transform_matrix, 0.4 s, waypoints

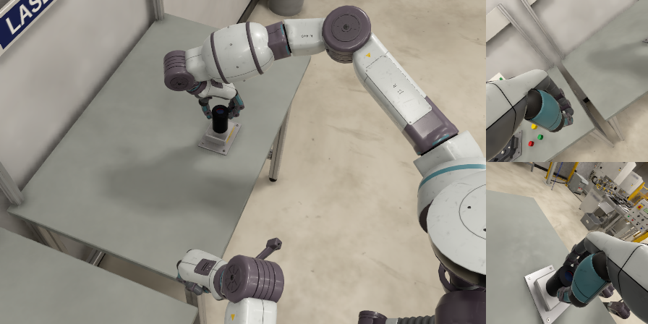R 753 -472 120, 0 -1 -100, -88 -48 1, 43, tips 20 26 153, 31 91 155, 5 89 155. L 618 112 233, 1 -1 -100, -98 22 -1, 0, tips 21 -51 153, 30 -66 154, 6 -64 154. Camera 479 463 1243, 11 -56 -82, -97 -25 4
right matrix: 0.481 -0.876 -0.002 0.753 -0.876 -0.481 -0.009 -0.472 0.007 0.007 -1.000 0.120; gripper: 0.043; thumb: 0.020 0.026 0.153; index: 0.031 0.091 0.155; middle: 0.005 0.089 0.155
left matrix: -0.221 -0.975 0.008 0.618 -0.975 0.221 -0.007 0.112 0.005 -0.009 -1.000 0.233; gripper: 0.000; thumb: 0.021 -0.051 0.153; index: 0.030 -0.066 0.154; middle: 0.006 -0.064 0.154

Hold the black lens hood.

right matrix: 0.481 -0.877 -0.003 0.752 -0.877 -0.481 -0.009 -0.473 0.007 0.007 -1.000 0.120; gripper: 0.031; thumb: 0.021 0.025 0.153; index: 0.031 0.092 0.155; middle: 0.005 0.090 0.155
left matrix: -0.221 -0.975 0.008 0.617 -0.975 0.221 -0.007 0.111 0.005 -0.009 -1.000 0.233; thumb: 0.021 -0.053 0.153; index: 0.030 -0.064 0.154
